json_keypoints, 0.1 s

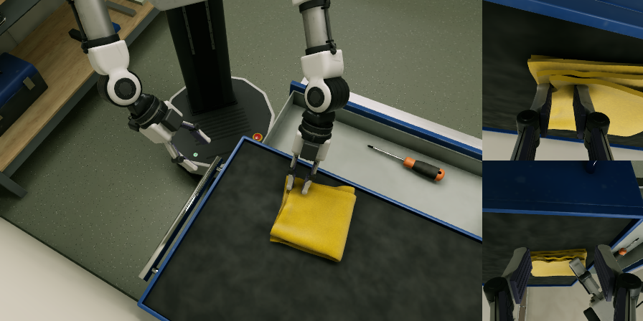R 653 -129 1055, 36 48 -80, -80 60 0, 60. L 769 70 995, 40 -35 -85, 57 82 -7, 21. Camera 1087 -117 1766, -47 9 -88, 28 96 -5
{"right": {"points": [609.9, -186.8, 1150.6, 685.4, -153.6, 1054.7, 621.3, -105.3, 1054.5]}, "left": {"points": [720.4, 111.8, 1096.3, 780.6, 86.9, 993.5, 757.3, 53.2, 996.2]}}

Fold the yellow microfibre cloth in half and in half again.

{"right": {"points": [609.7, -187.0, 1150.7, 685.2, -153.7, 1054.7, 621.1, -105.4, 1054.6]}, "left": {"points": [722.9, 115.0, 1096.4, 781.2, 87.4, 993.8, 761.7, 59.2, 996.0]}}
